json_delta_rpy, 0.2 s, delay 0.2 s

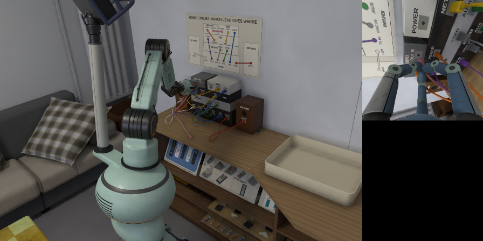R 648 311 239, 95 10 -29, -30 34 -89, 2, tips 0 -10 144, 7 4 137, -9 3 137. Base. Camera -662 -915 923, 61 65 -45, 70 -71 -7

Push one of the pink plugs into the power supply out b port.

{"arm": {"position": {"x": 0.7, "y": -0.6, "z": 0.2}, "rotation": {"roll": 0.1, "pitch": -0.1, "yaw": 0.1}, "grip": 0.00}}
